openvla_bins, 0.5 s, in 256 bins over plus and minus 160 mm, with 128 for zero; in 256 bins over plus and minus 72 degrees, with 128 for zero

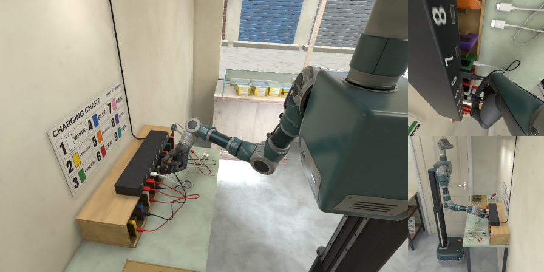R -170 134 893, -62 43 -65, 3 85 53, 0, tips 17 36 106, 19 54 109, 7 44 63, -10 42 56, -22 42 51. Base. Camera 731, 3 -84 -54

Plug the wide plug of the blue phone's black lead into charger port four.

118 129 129 127 130 125 0 128 128 128 128 128 128 128 128 128 128 128 128 128 128 128 128 128 128
